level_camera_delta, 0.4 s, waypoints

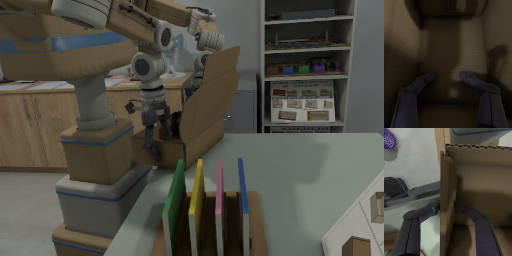R -109 337 761, 0 100 0, 47 0 88, 17, tips 0 -16 144, 0 17 144. L -19 350 910, -22 88 -43, -90 0 44, 48, tips 0 32 147, 0 -33 147. Base. Camera 1169, -2 33 94, 100 7 0

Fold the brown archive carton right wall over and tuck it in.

R500509498499500500484t500515494i500480492 L500505500501500499515t500502501i500487502 B500500500
